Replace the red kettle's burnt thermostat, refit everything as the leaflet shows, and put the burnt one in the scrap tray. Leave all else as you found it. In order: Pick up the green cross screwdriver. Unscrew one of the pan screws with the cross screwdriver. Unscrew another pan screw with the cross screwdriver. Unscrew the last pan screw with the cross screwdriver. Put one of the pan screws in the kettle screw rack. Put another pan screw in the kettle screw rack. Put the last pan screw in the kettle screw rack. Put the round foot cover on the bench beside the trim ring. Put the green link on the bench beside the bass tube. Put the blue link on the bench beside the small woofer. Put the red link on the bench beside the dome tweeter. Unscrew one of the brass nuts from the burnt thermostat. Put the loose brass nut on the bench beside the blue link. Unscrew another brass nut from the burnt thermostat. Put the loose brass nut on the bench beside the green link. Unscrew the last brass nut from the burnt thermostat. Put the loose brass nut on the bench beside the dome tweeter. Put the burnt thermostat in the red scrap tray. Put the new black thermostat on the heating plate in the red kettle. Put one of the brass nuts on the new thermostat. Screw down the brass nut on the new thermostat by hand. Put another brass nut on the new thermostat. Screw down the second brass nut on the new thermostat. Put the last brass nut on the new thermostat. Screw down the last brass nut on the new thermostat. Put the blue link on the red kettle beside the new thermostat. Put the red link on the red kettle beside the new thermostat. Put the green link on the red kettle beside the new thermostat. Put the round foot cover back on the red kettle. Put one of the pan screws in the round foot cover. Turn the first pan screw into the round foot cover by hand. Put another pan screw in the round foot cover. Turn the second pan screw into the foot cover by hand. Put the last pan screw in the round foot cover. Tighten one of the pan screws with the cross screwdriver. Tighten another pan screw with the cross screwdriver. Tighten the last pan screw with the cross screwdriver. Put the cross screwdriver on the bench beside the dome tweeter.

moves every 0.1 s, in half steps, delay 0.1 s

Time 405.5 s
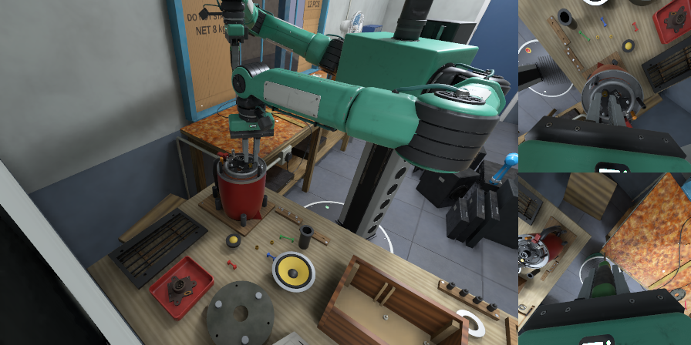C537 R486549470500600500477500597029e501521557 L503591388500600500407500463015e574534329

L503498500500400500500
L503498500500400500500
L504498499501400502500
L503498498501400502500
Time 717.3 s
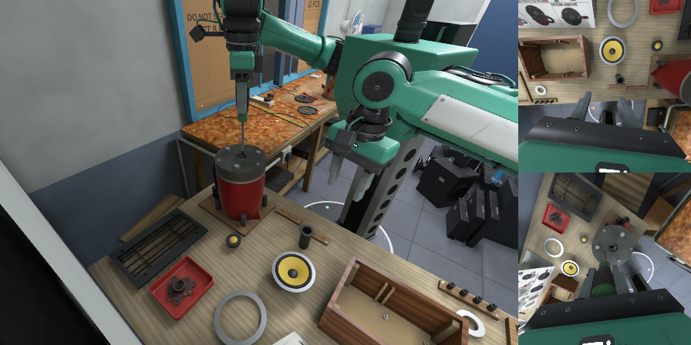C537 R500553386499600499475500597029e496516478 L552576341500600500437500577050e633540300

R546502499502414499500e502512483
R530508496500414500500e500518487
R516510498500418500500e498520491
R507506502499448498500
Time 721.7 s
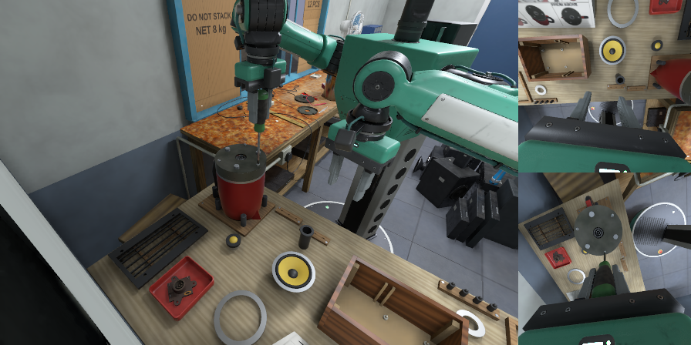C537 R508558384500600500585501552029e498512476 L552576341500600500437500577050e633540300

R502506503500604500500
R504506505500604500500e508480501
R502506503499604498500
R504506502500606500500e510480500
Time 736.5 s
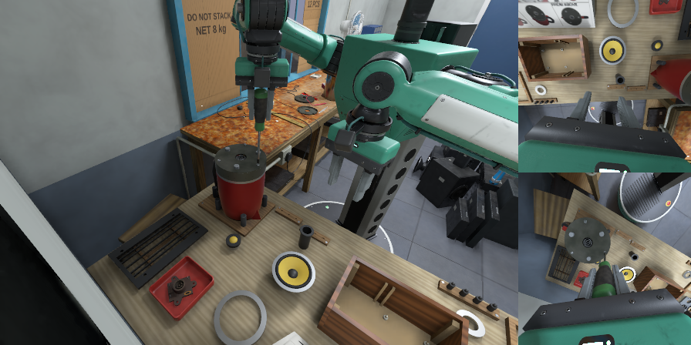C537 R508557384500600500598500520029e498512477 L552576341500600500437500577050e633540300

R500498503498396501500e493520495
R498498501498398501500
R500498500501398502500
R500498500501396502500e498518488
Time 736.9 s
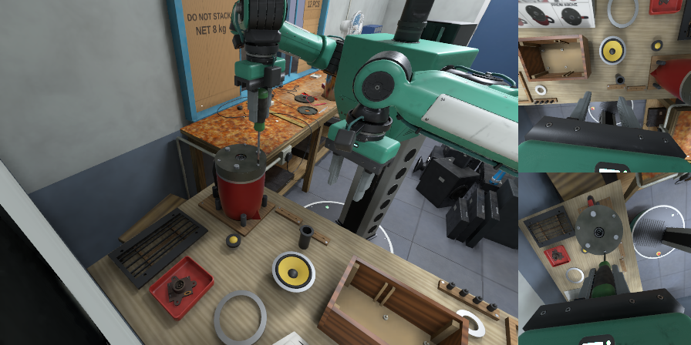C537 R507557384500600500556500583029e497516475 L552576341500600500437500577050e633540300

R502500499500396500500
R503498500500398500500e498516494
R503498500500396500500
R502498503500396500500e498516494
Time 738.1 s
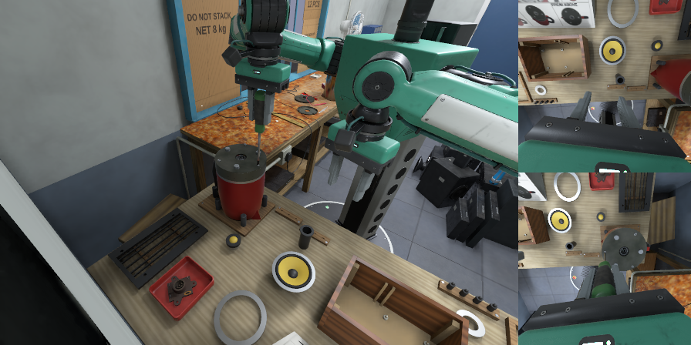C537 R508558383499600499413499549029e495524473 L552576341500600500437500577050e633540300

hold
hold
R500504503500544497500e502496499
R498506504500588497500
R498506504500604500500e503490500
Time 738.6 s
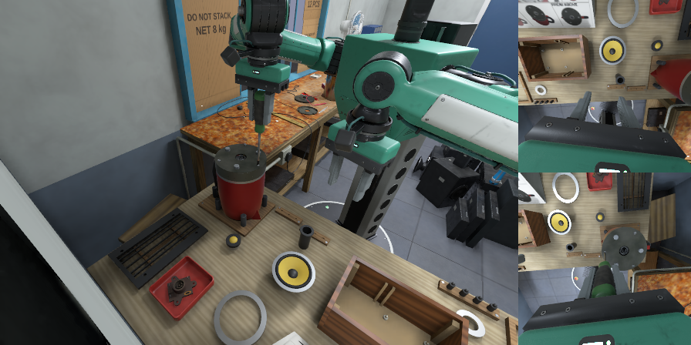C537 R508558383500600499426500567029e496523474 L552576341500600500437500577050e633540300

R498506504500604500500
R498506504500604500500e502488503
R498508504500604500500
R501508504500604500500e502490503
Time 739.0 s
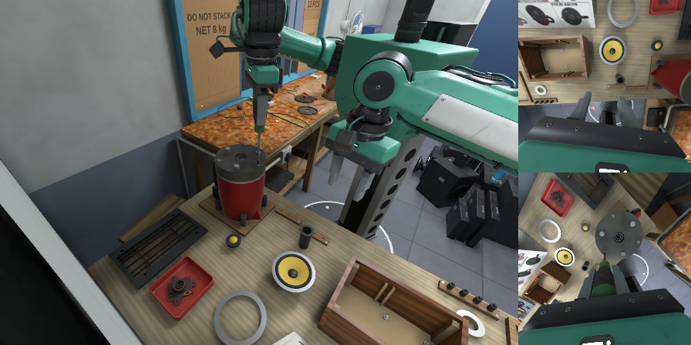C537 R507559383500600500494500600029e496519475 L552576341500600500437500577050e633540300

R501508504500606500500e502488503
R501508504500606500500e502488503
R501508504499606498500e502488503
R501508504500606500500e504488502
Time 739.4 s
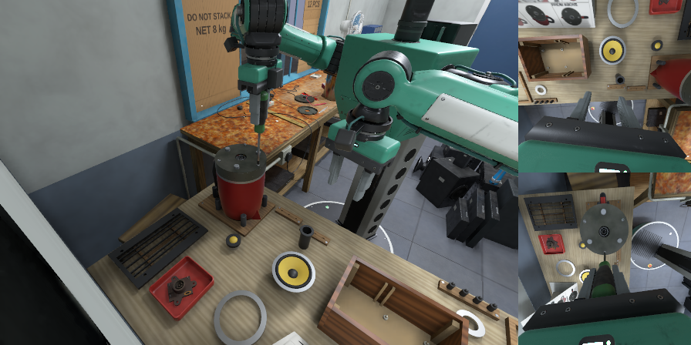C537 R508559384500600500566501575029e497515476 L552576341500600500437500577050e633540300

R501508504500606500500e504488502
R504508505500606500500e504488502
R504508505500604500500e506484501
R504508505500604500500e507484499
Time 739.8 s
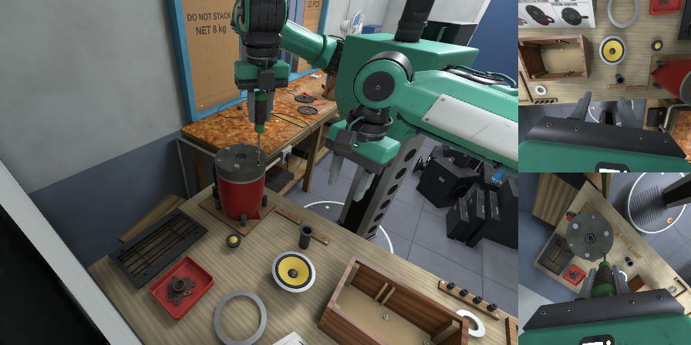C537 R508559384499600500600501505029e498511477 L552576341500600500437500577050e633540300

R504506502499604498500e507484499
R504508502499606498500
R504508502500606500500e510482497
R504508502500604500500e512480496
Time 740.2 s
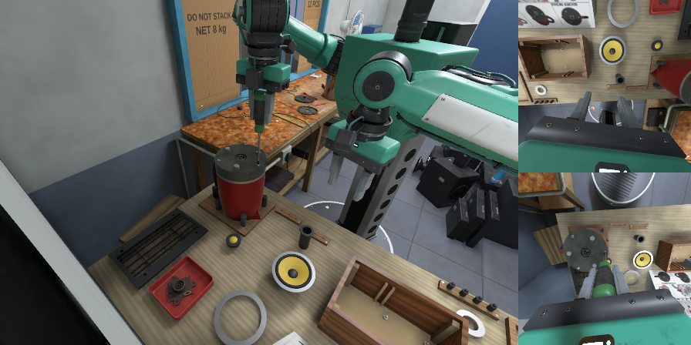C537 R509559384499600499575500433029e500506477 L552576341500600500437500577050e633540300

R503508500500604497500e511482494
R502508499500604497500e512480493
R500508500499604498500e512480493
R500508500500606500500e513480494
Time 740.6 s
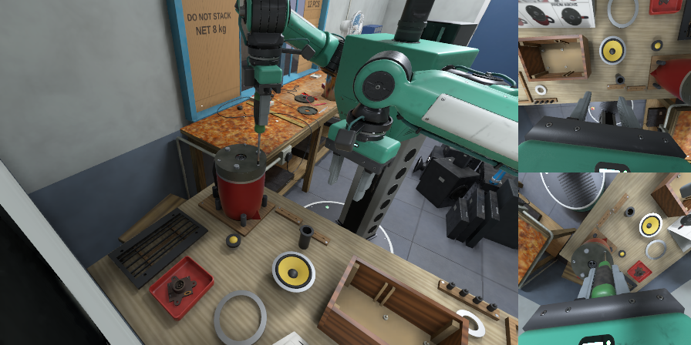C537 R509559383500600500506500400029e503501477 L552575341500600500437500577050e633540300

R501506502500600500500e513482494
R501500502500562500500
R500494503500522500500
R501492504
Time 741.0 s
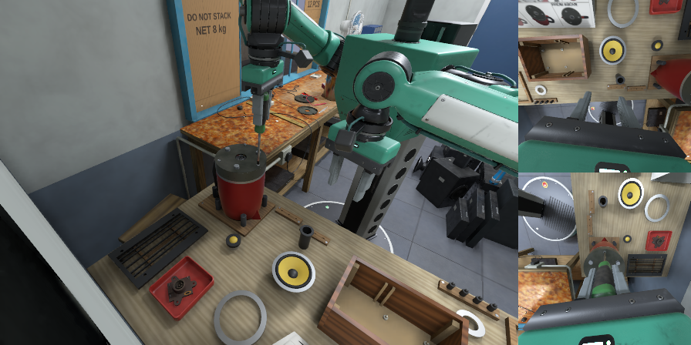C537 R509559383500600500452500412029e505498476 L552576341500600500437500577050e633540300

R501490504500494500500
R501492504500458500500
R501496504500418500500e488522497
R499500506500400500500
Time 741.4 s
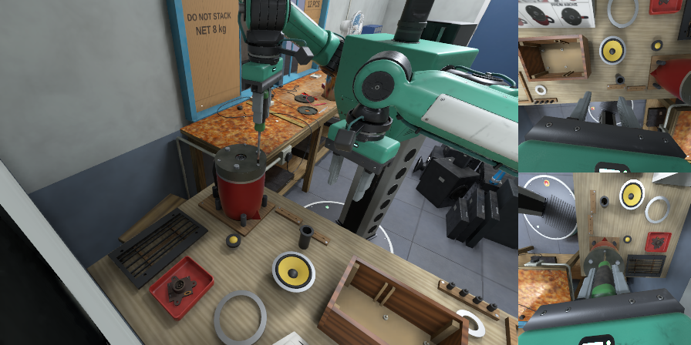C537 R509557383500600500472500404029e504500477 L552575341500600500437500577050e633540300

R499498506500398500500e486528498
R501498507500398500500
R502498506500398500500e488528497
R499500506501396502500
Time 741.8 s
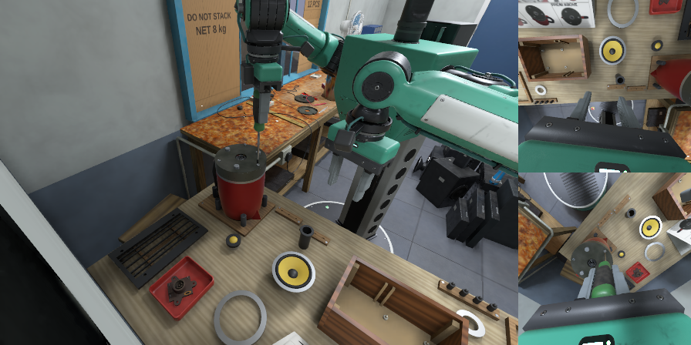C537 R509557384500600500548500412029e501505477 L552576341500600500437500577050e633540300

R500500503500396500500e489526496
R498500504500396500500
R498500504500398500500
R500498503501398502500e493524495
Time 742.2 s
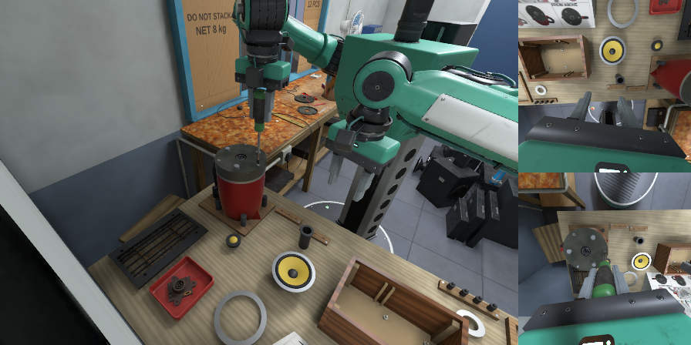C537 R508558384500600500596500472029e498511477 L552576341500600500437500577050e633540300

R498498501501398502500
R500498503500396500500e495520494
R500500503500398500500
R500498503498398501500e495518494
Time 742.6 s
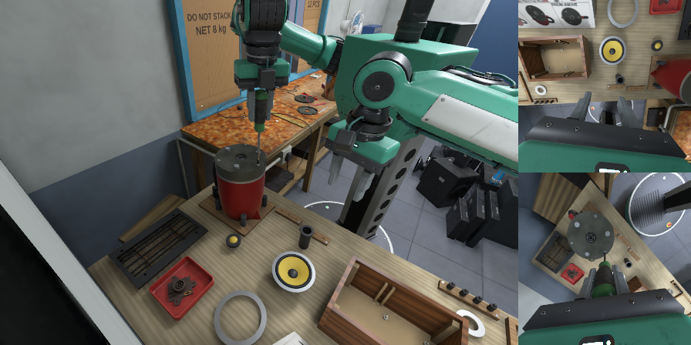C537 R508558384500600500588500548029e497515476 L552576341500600500437500577050e633540300

R498496501500396500500
R500496500500396500500e498518491
R500498500500398500500
R501498502498398501500e498514491
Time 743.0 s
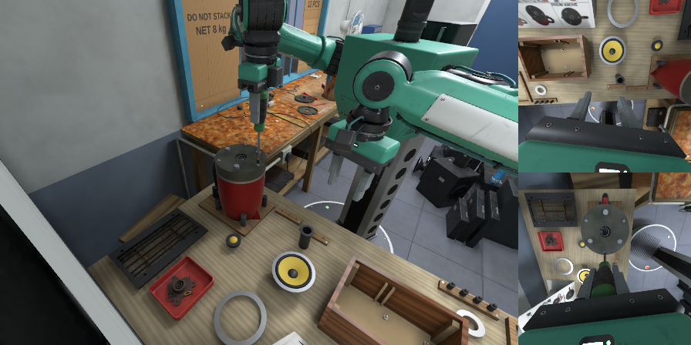C537 R507558383500600500528500596029e496519475 L552576341500600500437500577050e633540300

R503498500498398501500
R503498500500396500500
R504498499500396500500e500516490
R504500499500398500500
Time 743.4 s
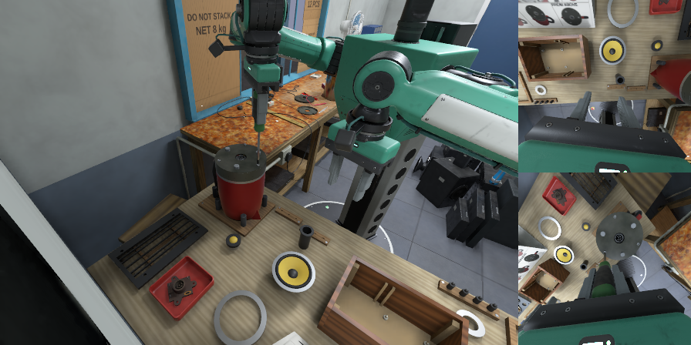C537 R507558383500600500452500588029e496522473 L552576341500600500437500577050e633540300

R504498502498406501500
R504502505498442501500
R502506506500478500500e500500497
R501508502
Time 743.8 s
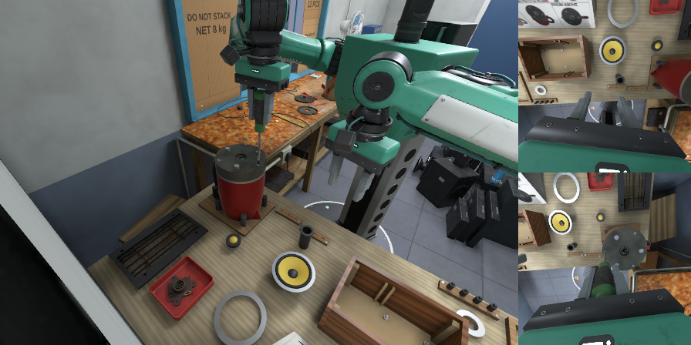C537 R508558383499600499413500549029e496524473 L552576341500600500437500577050e633540300

R501508502
hold
hold
hold
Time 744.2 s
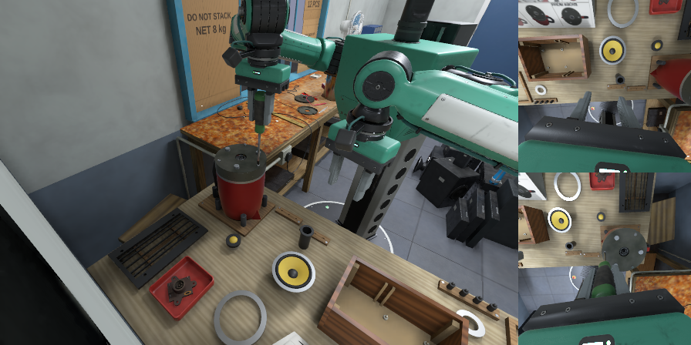C537 R508559383499600500413499548029e496523473 L552576341500600500437500577050e633540300

R500506503499534498500
R498506504499566498500
R498506504499576498500
R498504504500578500500e501494502
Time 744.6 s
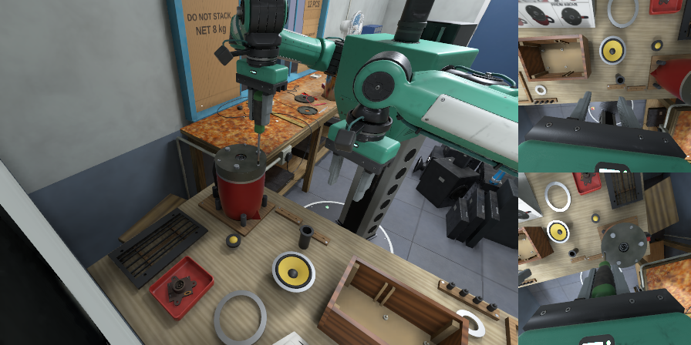C537 R507559383500600499437500577029e496523474 L552576341500600500437500577050e633540300

R499504506500578500500
R499506506500578500500
R499506506500580500500e501490502
R499504506500580500500
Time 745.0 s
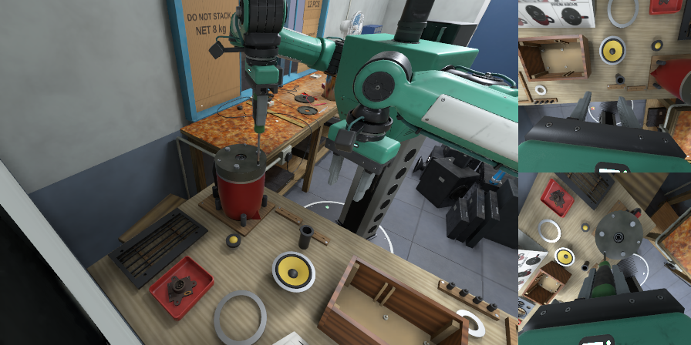C537 R507559383500600499490501599029e496521475 L552575341500600500437500577050e633540300

R499506506500578500500
R501506504500578500500
R501506504500578500500e503490500
R499506506500578500500
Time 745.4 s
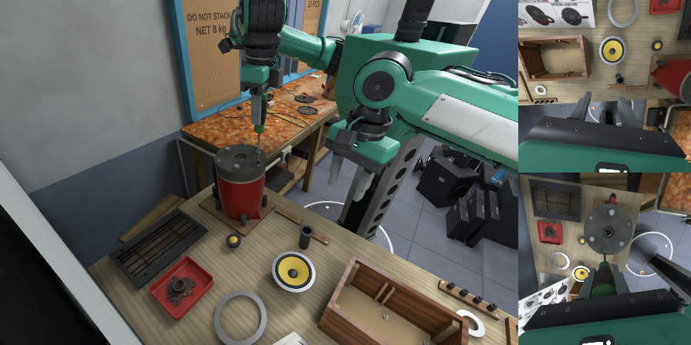C537 R507559384500600499546501589029e496518476 L552576341500600500437500577050e633540300

R499506506500578500500
R501506504500580500500e504490499
R501506504500580500500
R501506504500578500500
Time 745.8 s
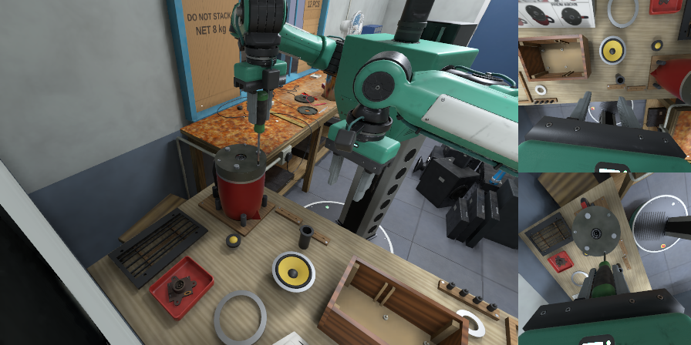C537 R508559384500600499587501549029e497516477 L552576341500600500437500577050e633540300

R501506504500578500500e504486499
R501506504500578500500
R501504504500580500500
R501504504500576500500
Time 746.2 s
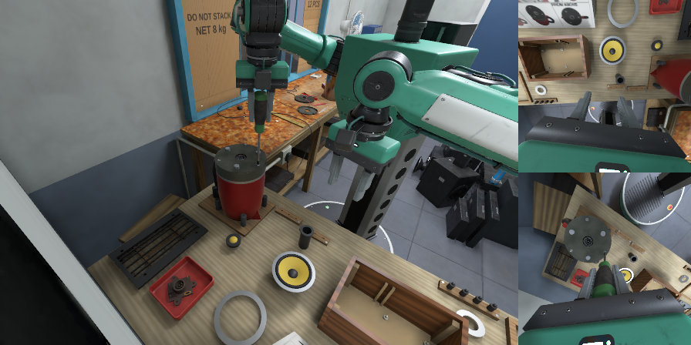C537 R508559384500600499600500494029e498513477 L552576341500600500437500577050e633540300

R500498503500480500500e499506496
hold
hold
hold
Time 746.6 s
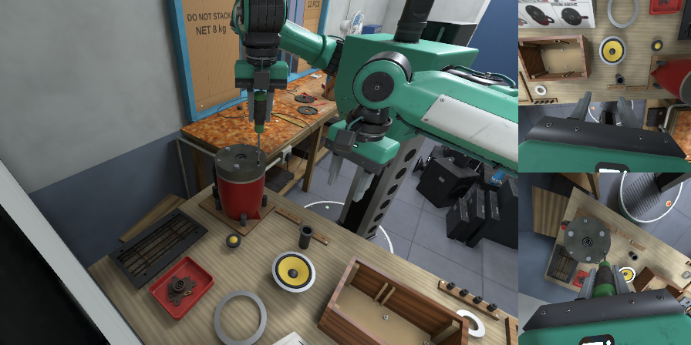C537 R508559384500600499600500502029e497513477 L552576341500600500437500577050e633540300

hold
R501498504498504501500
R501496504500508500500
R500482503500506500500
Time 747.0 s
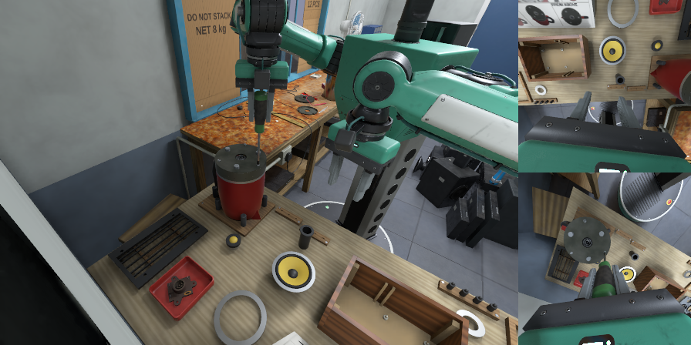C537 R508559384500600499600500499029e497513477 L552576341500600500437500577050e633540300

R500470503
R499472511
R495482522500494500500
R488488530500460500500e491504520
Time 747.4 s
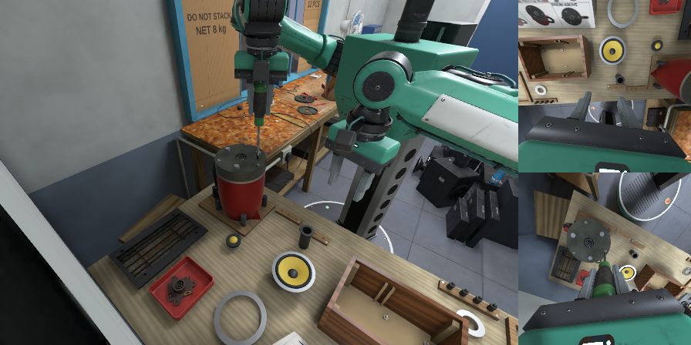C537 R507554386500600499600500500029e497511479 L552576341500600500437500577050e633540300

R486494534500422500500e487512523
R486498537501406502500e486518524
R486500534501402502500e485524522
R488498533500402500500e485524520
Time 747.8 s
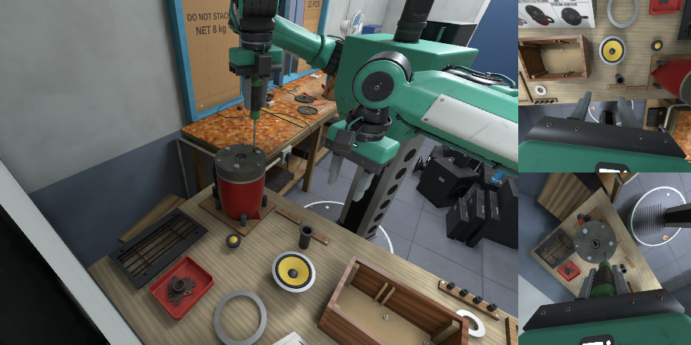C537 R504553393500600499579501561029e494514485 L552576341500600500437500577050e633540300

R488498533500402500500e486524521
R485498532501402502500e488524520
R487498531501402502500e489520519
R488496530500402500500e492510522
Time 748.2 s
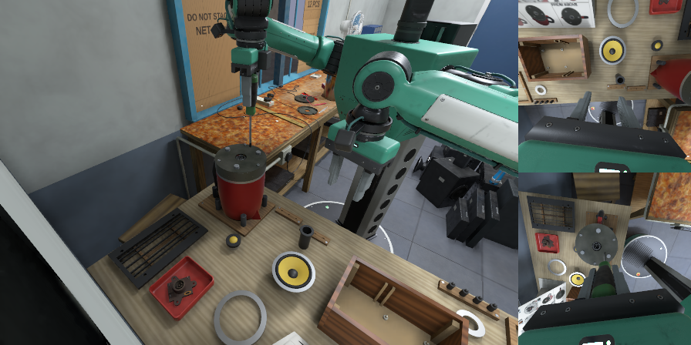C537 R501553399500600500517500599029e492519490 L552576341500600500437500577050e633540300

R491498530500402500500e497494525
R492500529501402502500e497498522
R496500524501402502500e494512515
R498504514500402500500e492520506
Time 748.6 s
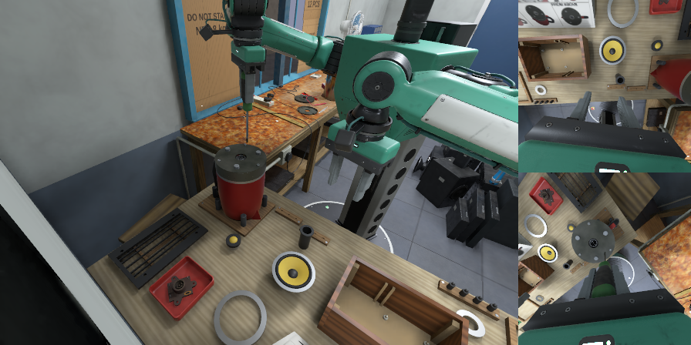C537 R499553405499600500445499584029e491519495 L552575341500600500437500577050e633540300

R502506506500410500500e494520499
R504506502500446500500
R504500502500480500500
hold
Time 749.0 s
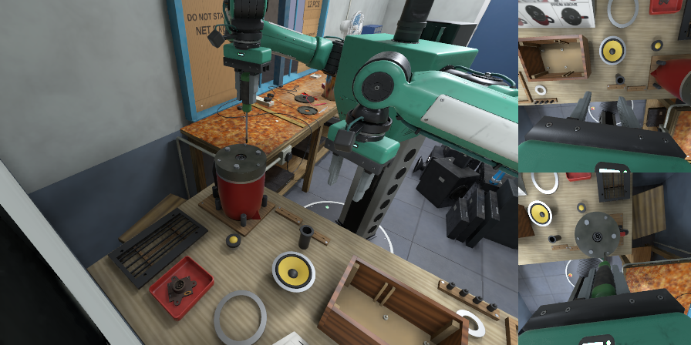C537 R499555405499600500415499553029e490522495 L552576341500600500437500577050e633540300

hold
hold
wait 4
R497500510
R495504517
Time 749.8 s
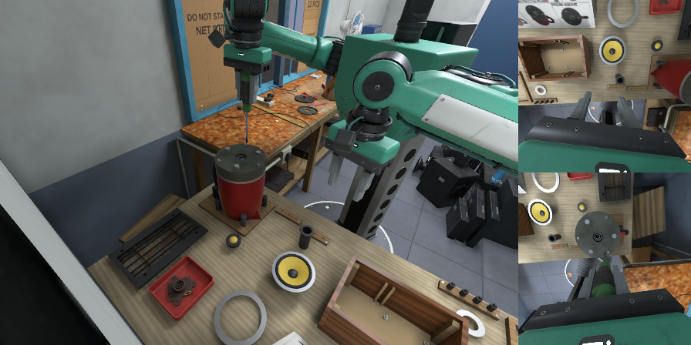C537 R499555406499600500415499553029e490522496 L552576341500600500437500577050e633540300

R494504518499500498500
R496504514
R499504508
R502504503
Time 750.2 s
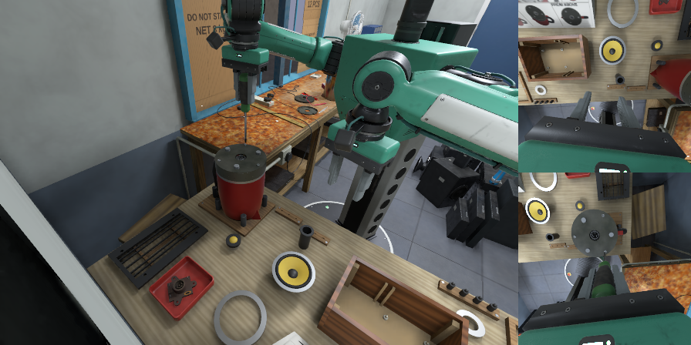C537 R498556408500600500415500553029e489523498 L552576341500600500437500577050e633540300

R502504503
R500504503
R500504503
R502504503
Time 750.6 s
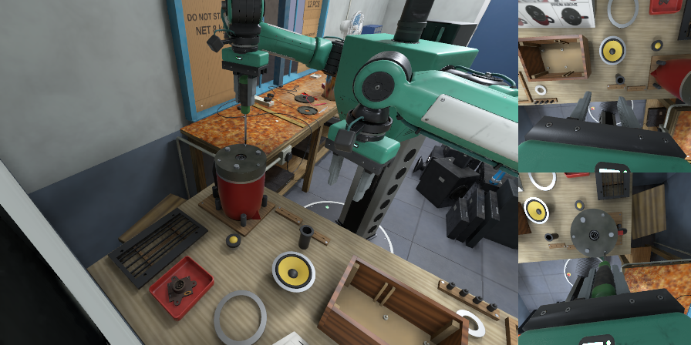C537 R497558408500600500415500553029e489524499 L552576341500600500437500577050e633540300

R502504503
R504506502
hold
hold
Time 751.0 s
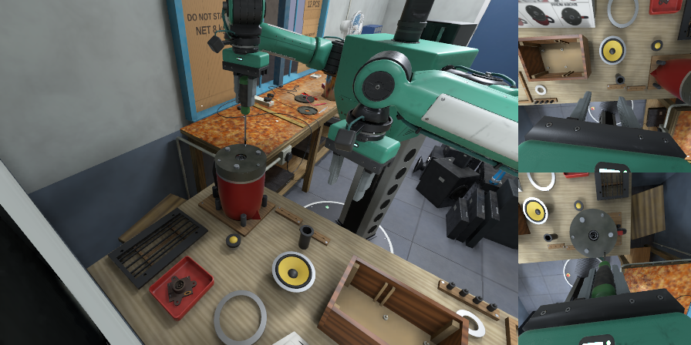C537 R498558408499600500415499553029e489524499 L552576341500600500437500577050e633540300

R501506502
hold
R501506502499506498500
R502506503499542498500e501494504
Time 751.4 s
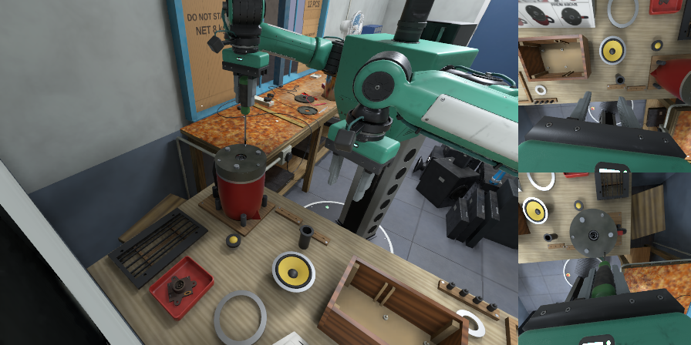C537 R498558408499600500416499554029e489524499 L552576341500600500437500577050e633540300

R501506504499582498500
R501508504499602498500
R501508504499604498500e502490506
R502508506499604498500e502488506
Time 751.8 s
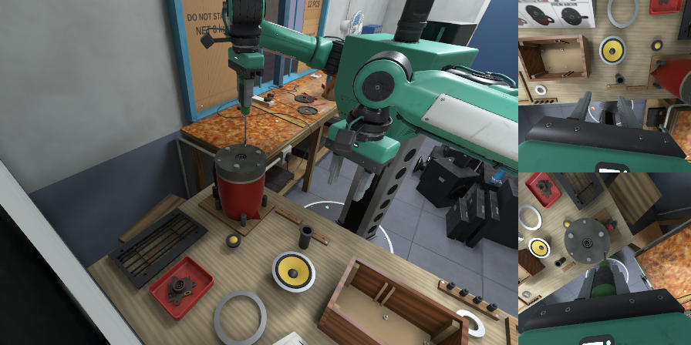C537 R497558409499600500469500595029e490521500 L552576341500600500437500577050e633540300

R502508506500604497500e502490503
R501508504500604497500e502490503
R501508504500606497500e502490503
R504508505499604498500e504488505
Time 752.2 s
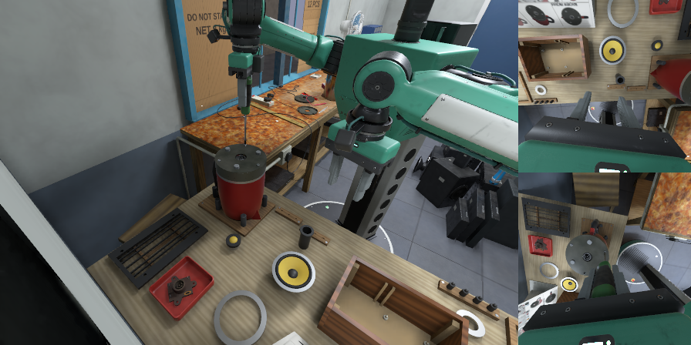C537 R497558409499600500546500589029e491517501 L552576341500600500437500577050e633540300

R504508505499604498500e504488505
R504508505499604498500e504488502
R502508503500604497500e504488502
R504508505500604497500e506484501
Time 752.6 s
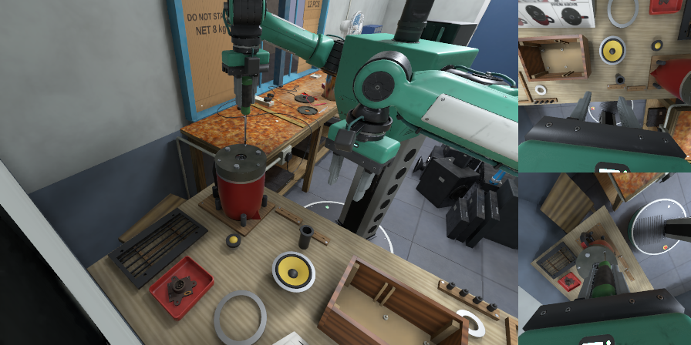C537 R498558410499600500595501530029e492513502 L552576341500600500437500577050e633540300

R504508505499604498500e507482502
R504508505499604498500e507482502
R504508502500604497500e507484497
R504506502500604497500e507482497
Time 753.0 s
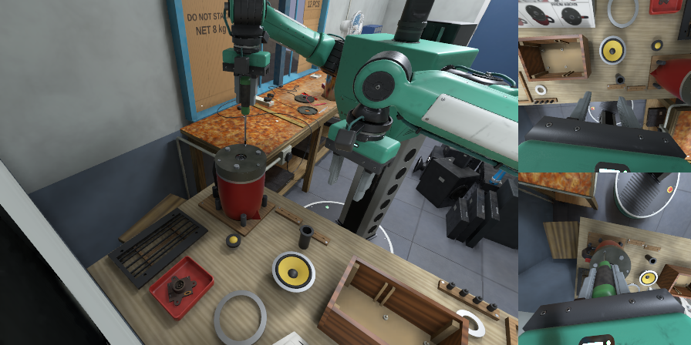C537 R498558410499600499589501454029e494507503 L552576341500600500437500577050e633540300

R504506502500604497500
R505506503500604497500e510480497
R505506503500604497500
R504506502500604497500e512478496
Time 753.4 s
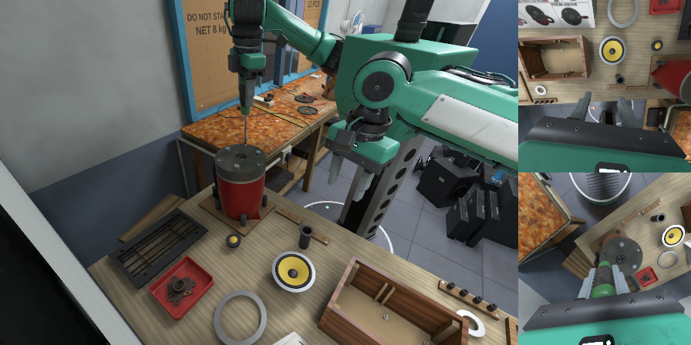C537 R499558409499600499530500405029e497502503 L552576341500600500437500577050e633540300

R503506500500604497500
R503506500500604497500e514476492
R503506500500598497500
R503500500499560498500
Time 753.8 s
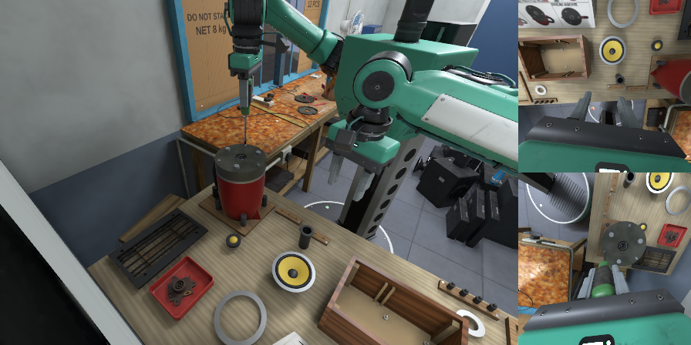C537 R499558409499600500456499410029e500496502 L552576341500600500437500577050e633540300

R504496502500522500500
R502492503
R502490503499492498500
R502492503499456498500e493512498
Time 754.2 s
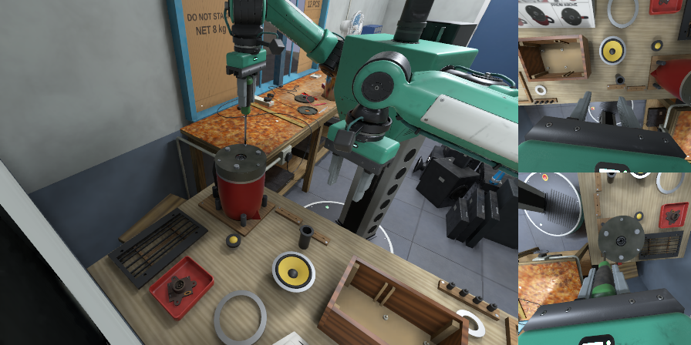C537 R499557409500600500450499414029e500495502 L552576341500600500437500577050e633540300

R502496506500418500500e486522498
R502498506500400500500
R501500504500398500500e483532498
R499500506501398502500
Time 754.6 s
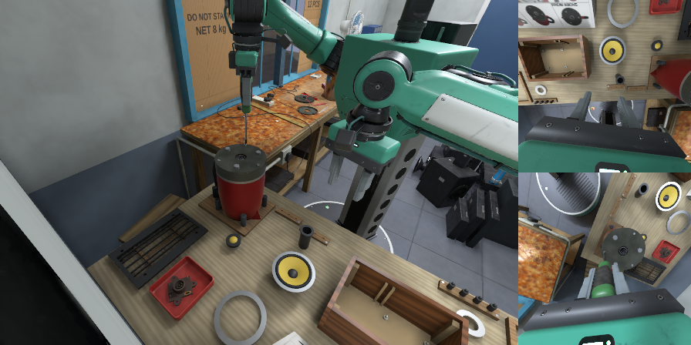C537 R499557409500600499516499401029e497501503 L552576341500600500437500577050e633540300

R499498506501398502500
R499498506500396500500e486528496
R498498504500398500500
R498498504500398500500e489526496
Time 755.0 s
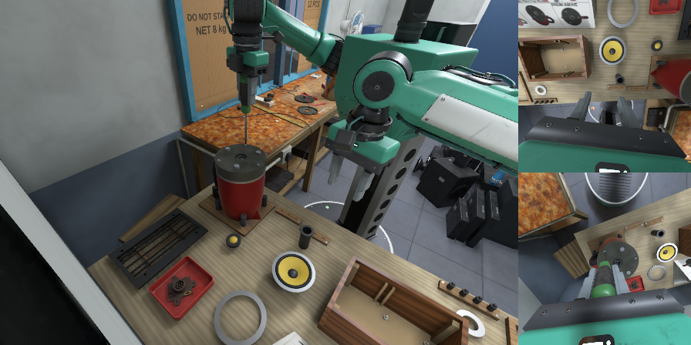C537 R499557410500600500581500442029e494507503 L552575341500600500437500577050e633540300

R498500504500398500500
R498498504500398500500e489526496
R498498504501396502500
R500498503501396502500e492522493
